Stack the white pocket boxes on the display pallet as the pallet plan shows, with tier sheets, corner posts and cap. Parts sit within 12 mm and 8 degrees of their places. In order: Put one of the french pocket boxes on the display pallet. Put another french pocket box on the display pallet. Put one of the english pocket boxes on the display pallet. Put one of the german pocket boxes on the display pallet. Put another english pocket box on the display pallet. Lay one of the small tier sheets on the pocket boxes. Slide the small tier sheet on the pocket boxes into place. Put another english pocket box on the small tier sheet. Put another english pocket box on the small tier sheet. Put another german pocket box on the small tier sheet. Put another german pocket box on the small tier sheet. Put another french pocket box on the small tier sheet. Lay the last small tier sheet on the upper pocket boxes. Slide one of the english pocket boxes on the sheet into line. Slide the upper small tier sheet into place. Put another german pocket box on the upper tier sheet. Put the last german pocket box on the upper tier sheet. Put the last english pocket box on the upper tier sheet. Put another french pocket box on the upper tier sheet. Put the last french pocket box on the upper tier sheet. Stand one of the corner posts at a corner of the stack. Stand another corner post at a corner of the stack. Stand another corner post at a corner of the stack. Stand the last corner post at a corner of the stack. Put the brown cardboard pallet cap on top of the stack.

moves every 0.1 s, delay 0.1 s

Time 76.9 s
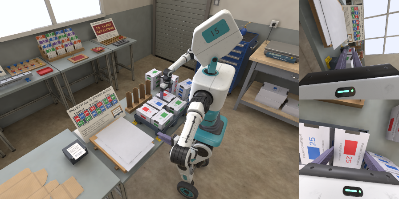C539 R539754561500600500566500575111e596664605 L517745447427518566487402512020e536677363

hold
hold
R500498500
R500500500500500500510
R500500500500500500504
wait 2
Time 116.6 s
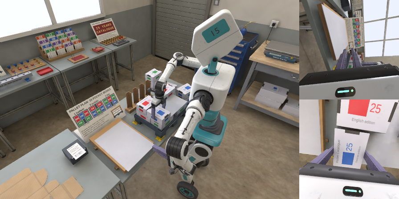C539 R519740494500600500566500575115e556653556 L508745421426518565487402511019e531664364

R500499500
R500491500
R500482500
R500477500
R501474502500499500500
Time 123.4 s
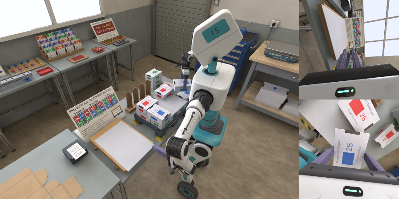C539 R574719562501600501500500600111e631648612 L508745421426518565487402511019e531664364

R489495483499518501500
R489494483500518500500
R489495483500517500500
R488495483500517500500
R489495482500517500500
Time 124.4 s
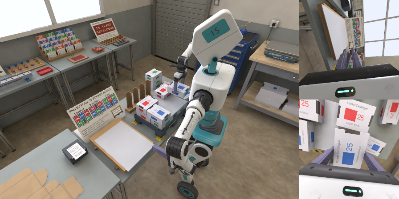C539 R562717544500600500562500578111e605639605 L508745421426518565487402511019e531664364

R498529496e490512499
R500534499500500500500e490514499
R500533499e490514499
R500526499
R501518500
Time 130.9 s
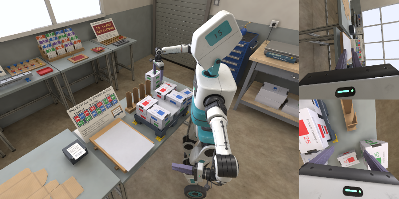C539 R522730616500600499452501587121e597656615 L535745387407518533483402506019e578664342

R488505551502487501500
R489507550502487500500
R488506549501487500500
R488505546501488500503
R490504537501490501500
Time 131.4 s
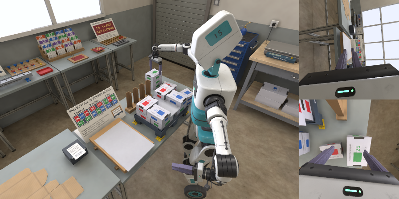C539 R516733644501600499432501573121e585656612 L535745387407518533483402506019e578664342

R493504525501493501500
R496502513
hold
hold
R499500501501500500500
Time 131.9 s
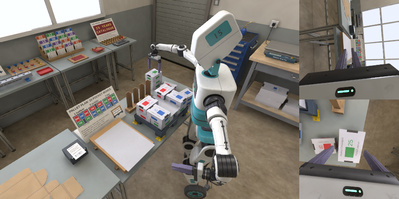C539 R514734653500600499426500567124e573659608 L535745387407518533483402506019e578664342

hold
hold
hold
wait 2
R501500500
hold
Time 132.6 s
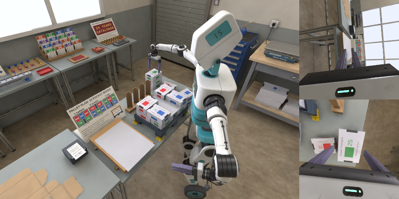C539 R514734653500600500426500567124e573659608 L535745387407518533483402506019e578664342

hold
hold
R497508500500498500500
R495517500500497500500
R496523499
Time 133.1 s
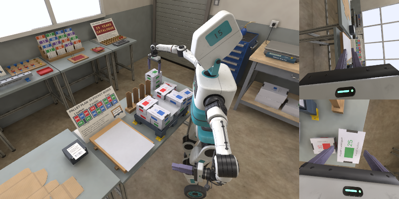C539 R514735653500600500425500567124e572659607 L535745387407518533483402506019e578664342

R498525500500499500500
R500522500
R500517500
R500509500
hold
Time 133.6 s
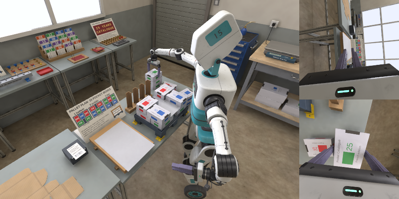C539 R513748653500600500424500565124e569666605 L535745387407518533483402506019e578664342

hold
R500500501500500500460
R500500501500500500460
R500500500500500500460
R500500500
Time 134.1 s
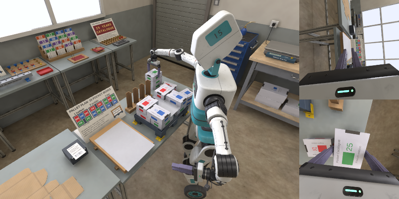C539 R513748653500600500424500565124e568666605 L535745387407518533483402506019e578664342

R500500500
R500500499500500500460
R500500500500500500490
R500500500500500500490
R500500500500500500490
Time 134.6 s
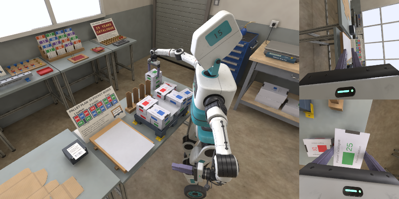C539 R513748653500600500424500565111e568666605 L535745387407518533483402506019e578664342

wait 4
R500493500
R500484498
R500470491500502500500
R502460482500504500500
R503461470500506501500
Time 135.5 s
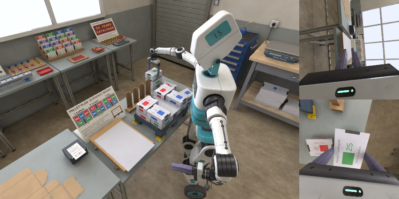C539 R513742652501600500425501566111e572662607 L535744387407518533483402506019e577664342

R505468460499508501500
R506471455499509500500e526487509
R505472454499510500500e521487505
R505475453499510500500
R505478451499509500500
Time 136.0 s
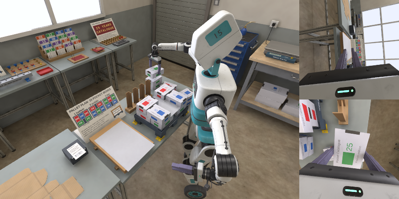C539 R515725631500600501436499577111e588653613 L535745387407518533483402506019e577664342

R505483450499510500500
R505489449499511500500
R505493448499511500500
R505496447499510499500
R505497447499510499500
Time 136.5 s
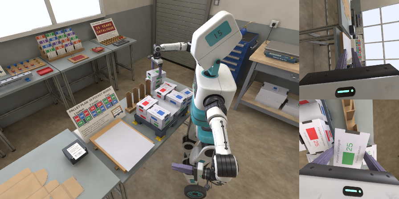C539 R518718604499600501453499588111e593652614 L535745387407518533483402506019e577664342

R505498447499511500500e490493497
R506498447499511500500e488492496
R506498448499510500500e483493494
R505499448499510500500e481492493
R505499448499511500500e478490491
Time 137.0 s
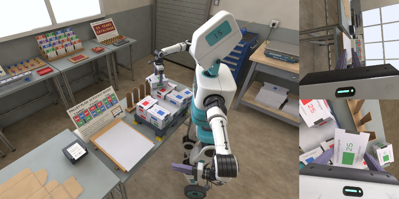C539 R521718576500600501472499596111e587649612 L535745387407518533483402506019e577664342

R506499448499511500500e474490488
R506498448499511500500e471490485
R506499448499511500500e469490482
R506499448500511500500e467488478
R506499448500511500500e466487474
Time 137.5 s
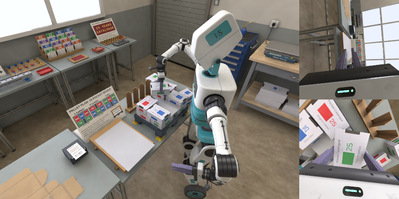C539 R524719550500600500491500600111e572643605 L535745387407518533483402506019e578664342

R506498449499510500500e467489471
R505498449499510500500e467491468
R506499449499511500500e468491464
R506499448499511500500e470491461
R506499449499511500500e473492460
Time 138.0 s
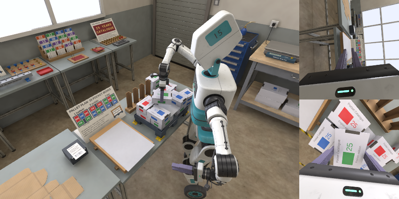C539 R527720522500600501512499599111e553638588 L535745387407518533483402506019e578664342

R506499450499511500500e476493457
R505498453500510500500
R504498463500507501500
R503498475499505501500
R501498488499503500500
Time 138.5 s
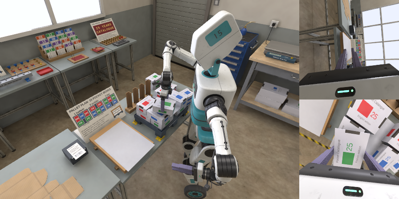C539 R530720494500600501533499595111e540634565 L535745387407518533483402506019e577664342

hold
R500498500
hold
B500500499
B500500491
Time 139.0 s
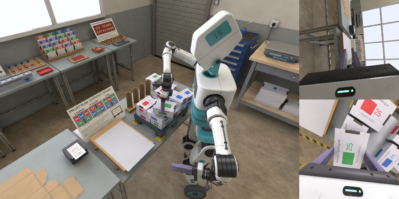C539 R530720490500600500535500594111e539634563 L535745387407518533483402506019e577664342

B500500475
B500500459
L499500501 B500500446
B500500438
R501497501 B500500435
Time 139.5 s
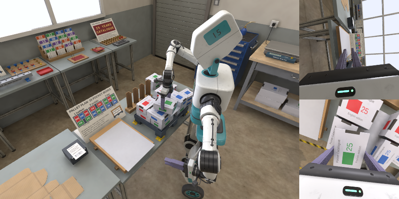C539 R533720502500600500548500588111e549634570 L523745399413518546484402508019e562664347

B500500437
B500500444
R500498499 B500500456
B500500472
B500500489
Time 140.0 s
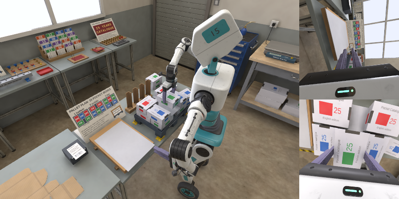C539 R540720518500600500565500576111e572634582 L509745419424518563486402511019e535664361

L501500499
hold
R500498499
hold
hold
R500509500
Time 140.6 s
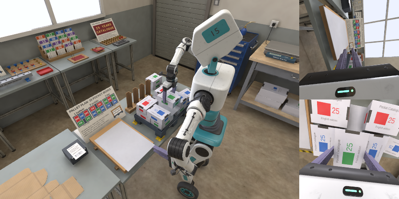C539 R540720518500600500565500576111e574634582 L509745419425518563486402511019e533664363

R500521501
R501528501
R500529501
R500525500
R500518500
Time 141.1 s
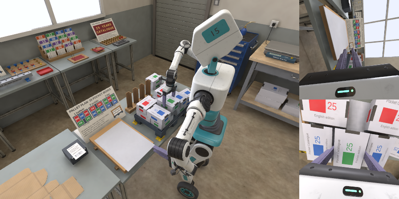C539 R540733518500600500565500576111e571640582 L509745419425518563486402511019e533664363

R501512500
R501508500
R500503500
hold
hold
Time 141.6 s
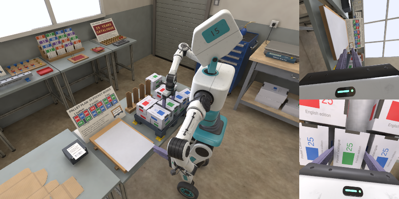C539 R540740518500600500565500576111e569645582 L509745419425518564486402511019e533664363

hold
R500500500500500500510
R500500500500500500504
hold
hold
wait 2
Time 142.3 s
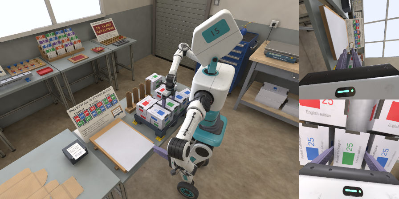C539 R540740518500600500565500576115e569645582 L509745419425518564486402511019e533664363

R501496500 L500505501501500501500
R501487500 L499513503502500502500
R500479500 L498523504503501504500
R500475500 L498532506504501505500
R502475503500498500500 L497537507505501506500
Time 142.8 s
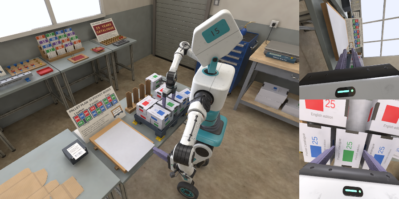C539 R540735518500600500565500576115e570642582 L508750420425513564490401508019e539671360

R506476510501495500500 L496537508505501506500
R511482518501490500500 L494531510503500504500
R516493525500485500500 L490522512502500502500
R518500529500482499503 L487512514
R519503530500482499500e528502524 L484504514
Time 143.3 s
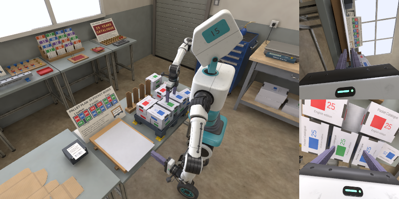C539 R546725527499600500550500586115e579637589 L504768426425499566500400499019e554695363

R520503530500482499500 L484501513
R520502530500482500500 L485500513
R520502529500482500500 L490500509
R521503529501482499500 L495500504
R522503529501482499500 L499500500500500500481
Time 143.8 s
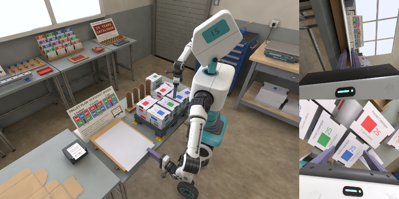C539 R557726543499600499518501598118e597640603 L497769433425500566500400500019e552698364

R522502529501482500500
R522502528500482500500e540506512 L501500500
R522502528500482499503
R522502528501481499500
R523503527501481500500
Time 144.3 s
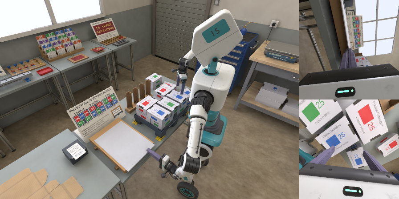C539 R569727559500600500483500599118e619645611 L497769433425500566500400500002e552698364

R523510527501482500504
R523522527500482499500
R524531527500482499500
R524535526501482500500
R521532521501485500500
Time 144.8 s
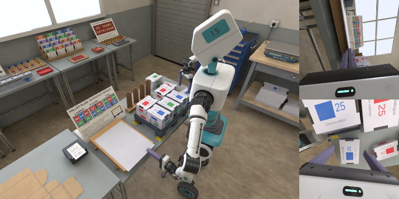C539 R582738574500600499450500587122e644655612 L497769433425500566500400500002e552698364

R515525516501489500500
R509515510501493500500
R504506504
hold
hold
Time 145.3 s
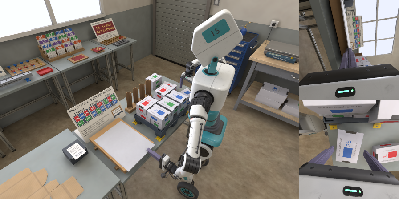C539 R588748580500600501438499578122e655661609 L497769433425500566500400500002e552698364

hold
hold
R499499500
hold
R499500500
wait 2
R489499502499498500460
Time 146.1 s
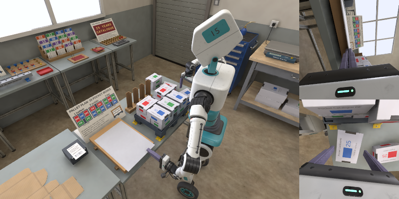C539 R588747580500600501438499578122e654660609 L497769433425500566500400500002e552698364

R477497505499496500460
R468496508500495500460
R463496509500494500500
R459496509500494500460e459489505
R459496509500494500470e459489502
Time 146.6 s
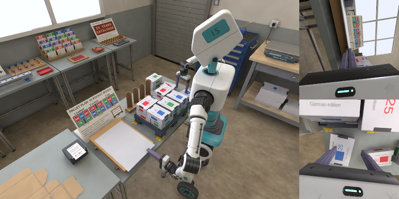C539 R575746583500600500432500573090e641658612 L497769433425500566500400500002e552698364

R460496509501494501500
R462496507500495501500
R469497500500496500500
R477499492
R486500489
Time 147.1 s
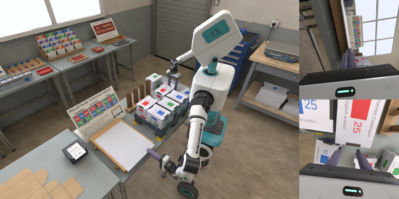C539 R554744586501600499425501566060e621654612 L497769433425500566500400500002e552698364

R490500491
R492499491
R492499490
R492499490
R492500491
